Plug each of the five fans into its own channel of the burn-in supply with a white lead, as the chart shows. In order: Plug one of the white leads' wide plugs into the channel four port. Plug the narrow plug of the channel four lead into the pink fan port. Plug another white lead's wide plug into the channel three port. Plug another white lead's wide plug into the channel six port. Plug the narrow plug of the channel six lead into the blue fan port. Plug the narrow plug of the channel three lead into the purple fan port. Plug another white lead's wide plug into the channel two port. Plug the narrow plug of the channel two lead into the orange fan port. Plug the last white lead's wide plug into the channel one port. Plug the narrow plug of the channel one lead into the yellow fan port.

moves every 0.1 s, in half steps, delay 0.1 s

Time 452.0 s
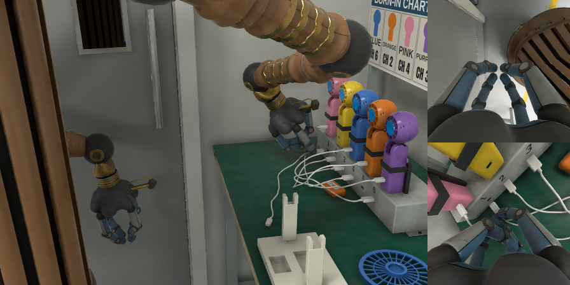C523 R570637559558581507420559490000t500535615i510501678m499493640r491501678e560545462 L432683519513599509582494443015t500518679i518500678m500482679r483500678e328574493

R502498498
R504498498
R504498498
R504498498
R502500498
R502502500
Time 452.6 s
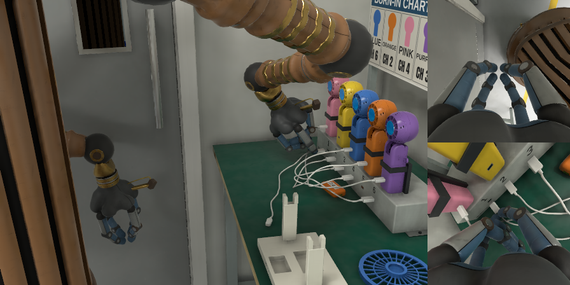C523 R571637559558581507420559490000t500536615i510501678m499493639r491501678e561545461 L432683519513599509582494443015t500518679i518500678m500482679r483500678e328574493

R502502500
R502502500
R502500500
R504496498
R506494497
